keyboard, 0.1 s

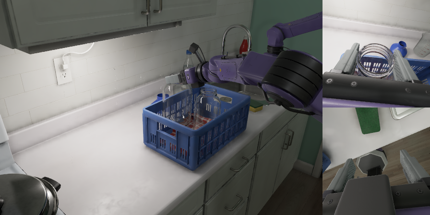R 522 433 1230, 0 100 0, 84 0 55, 94. L 55 331 941, -63 37 68, 73 0 68, 66. Camera 620, 0 43 90, 100 0 0

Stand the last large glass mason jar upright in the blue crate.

L> f10 x10
